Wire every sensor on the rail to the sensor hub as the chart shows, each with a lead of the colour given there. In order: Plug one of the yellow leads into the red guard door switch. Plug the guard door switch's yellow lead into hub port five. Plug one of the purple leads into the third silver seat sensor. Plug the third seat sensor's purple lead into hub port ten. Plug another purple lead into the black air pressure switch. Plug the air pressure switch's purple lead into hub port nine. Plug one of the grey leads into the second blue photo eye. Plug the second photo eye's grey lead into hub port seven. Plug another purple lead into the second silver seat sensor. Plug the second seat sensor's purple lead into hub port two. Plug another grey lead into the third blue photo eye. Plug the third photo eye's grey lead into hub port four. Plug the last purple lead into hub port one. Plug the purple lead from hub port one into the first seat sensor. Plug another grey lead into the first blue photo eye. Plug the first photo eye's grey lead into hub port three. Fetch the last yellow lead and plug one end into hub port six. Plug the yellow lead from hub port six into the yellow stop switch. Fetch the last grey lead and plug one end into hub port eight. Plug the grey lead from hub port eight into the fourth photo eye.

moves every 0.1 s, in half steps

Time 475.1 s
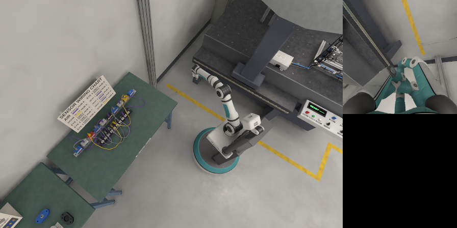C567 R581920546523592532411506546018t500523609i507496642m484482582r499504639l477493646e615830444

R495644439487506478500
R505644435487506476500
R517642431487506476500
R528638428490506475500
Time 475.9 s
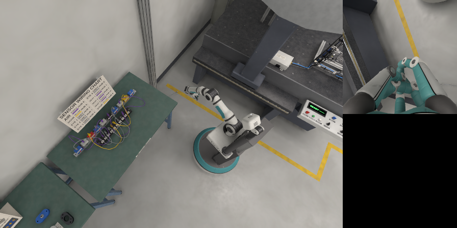C567 R592985513560579513428547551018t500523609i507496642m484482582r499504639l477493646e598860451

R565594436496504476500
R559576445497504482500
R548556456499504486500
R537540466500502488500
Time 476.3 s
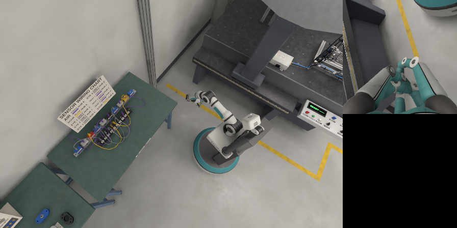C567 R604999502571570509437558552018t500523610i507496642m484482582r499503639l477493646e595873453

R520520482
hold
hold
hold
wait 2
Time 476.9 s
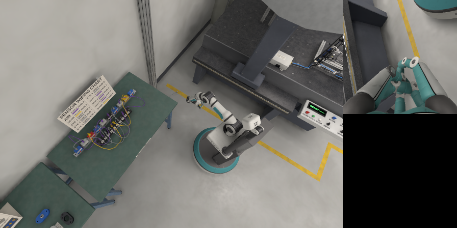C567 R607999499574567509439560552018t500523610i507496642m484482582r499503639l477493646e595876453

R503496499
hold
hold
hold
B501499501
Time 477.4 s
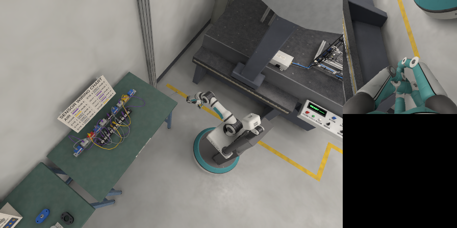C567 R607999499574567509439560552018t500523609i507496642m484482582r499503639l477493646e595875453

B505497502
B510494504
B515491507
B520489509
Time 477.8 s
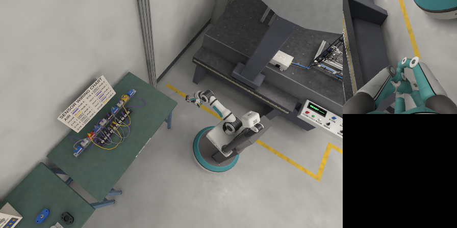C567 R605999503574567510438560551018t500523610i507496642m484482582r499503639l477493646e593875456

B525486511
B530483514
B535480516
B539478518
